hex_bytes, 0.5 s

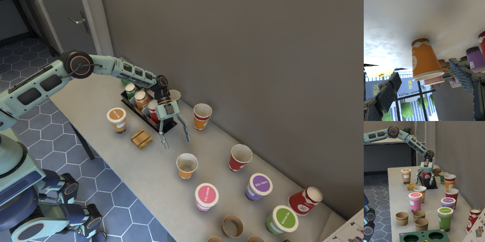R 31 799 524, 35 55 -76, 91 0 42, 97. Base. Camera 915, 5 78 63, 100 -6 0

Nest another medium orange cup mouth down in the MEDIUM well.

7EF7EFBEE81B7FE8114CC800800800
